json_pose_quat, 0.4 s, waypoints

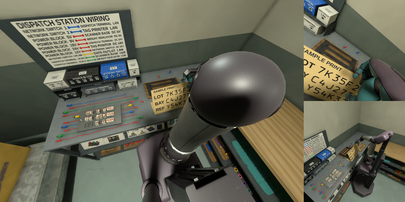R 380 -231 294, -1 1 -100, 99 -12 -1, 25, tips 15 19 124, 15 74 125, 6 43 74, -10 40 66, -22 39 60. Base. Camera 8 130 772, 54 -18 -82, -32 -95 0
{"arm": {"position": [0.380, -0.231, 0.294], "rotation": [0.006, -0.750, -0.662, 0.000], "gripper": 0.025, "thumb": [0.015, 0.019, 0.124], "index": [0.015, 0.074, 0.125], "middle": [0.006, 0.043, 0.074], "ring": [-0.010, 0.040, 0.066], "little": [-0.022, 0.039, 0.060]}, "base": [0.000, 0.000, 0.000]}

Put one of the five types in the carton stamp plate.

{"arm": {"position": [0.366, -0.380, 0.241], "rotation": [0.000, -0.750, -0.662, 0.002], "thumb": [0.015, 0.019, 0.125], "middle": [0.006, 0.044, 0.074], "little": [-0.021, 0.039, 0.060]}}
